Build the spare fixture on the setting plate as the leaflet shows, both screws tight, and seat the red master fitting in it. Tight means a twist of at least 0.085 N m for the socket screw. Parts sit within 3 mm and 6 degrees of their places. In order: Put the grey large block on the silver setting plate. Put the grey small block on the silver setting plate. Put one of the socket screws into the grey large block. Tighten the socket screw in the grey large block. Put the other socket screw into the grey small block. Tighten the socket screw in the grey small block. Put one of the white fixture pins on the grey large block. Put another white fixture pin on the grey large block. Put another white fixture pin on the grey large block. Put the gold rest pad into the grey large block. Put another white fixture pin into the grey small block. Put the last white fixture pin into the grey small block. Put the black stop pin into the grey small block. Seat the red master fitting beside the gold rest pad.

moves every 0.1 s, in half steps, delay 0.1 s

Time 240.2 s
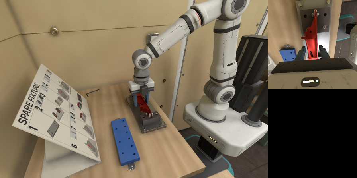C532 R507605379500600500595500532048e586500393

R502474500
R502456500
R500444500500500500532
R500434500
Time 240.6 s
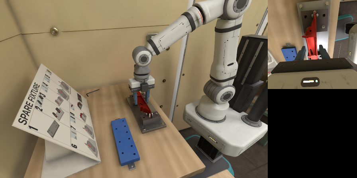C532 R507599379499600500595501532048e590499394

R500428502
R502428502
R500434500
R500450500
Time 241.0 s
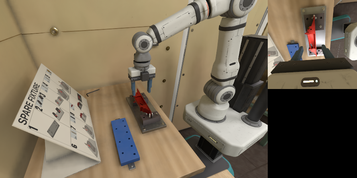C532 R507585379499600500595501532075e595498395

R500462500
R500476500
R500486500
R500494500
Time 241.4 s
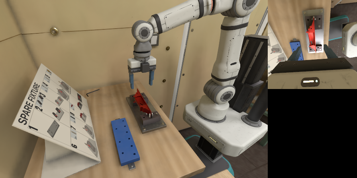C532 R507578379499600500595501532080e597498395

R500498500
hold
hold
hold
